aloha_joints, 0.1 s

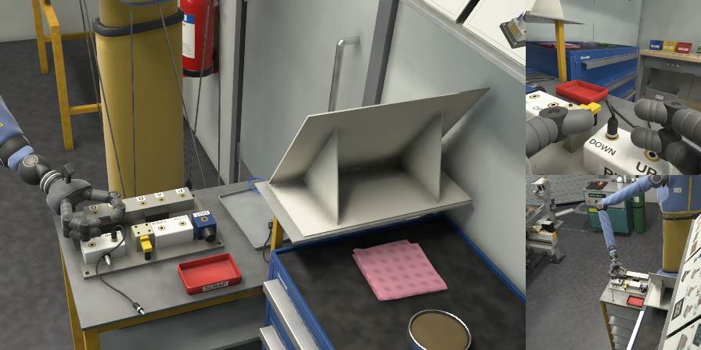R joints 32 72 -88 90 46 4 163, 765 -578 89, 95 28 -12, 28 -96 1, 37, tips 0 -31 159, 15 30 160, -15 29 160. Torso joints 909. Base. Camera 1937 -1088 1116, -63 52 -57, 60 80 6
[0.565, 1.261, -1.528, 1.570, 0.798, 0.076, 2.852, 0.25, 0.000, -0.031, 0.159, 0.015, 0.030, 0.160, -0.015, 0.029, 0.160, 0.909, 0.000, 0.000, 0.000]

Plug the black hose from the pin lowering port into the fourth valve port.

[0.595, 1.311, -1.549, 1.634, 0.786, 0.058, 2.841, 0.26, 0.000, -0.032, 0.159, 0.015, 0.031, 0.160, -0.015, 0.030, 0.160, 0.909, 0.000, 0.000, 0.000]
